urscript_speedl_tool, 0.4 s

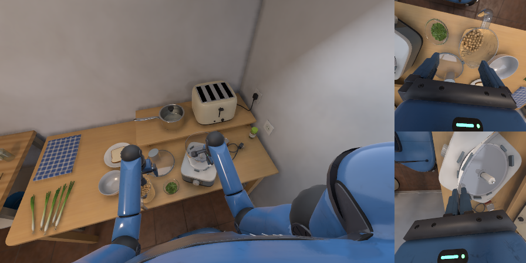R 66 757 386, -3 100 7, -43 -8 90, 7. L -260 763 306, 0 100 0, -97 0 -25, 94. Base. Camera 981, 0 79 61, 100 0 0

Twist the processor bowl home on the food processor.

speedl(in_tool([0.001, 0.001, -0.011, 0.00, 0.00, 0.00]), a=5) # right
rq_move(254) # right
speedl(in_tool([0.000, 0.000, 0.000, 0.00, 0.00, 0.00]), a=5) # left
rq_move(0) # left
set_base([0.000, 0.000, 0.000])
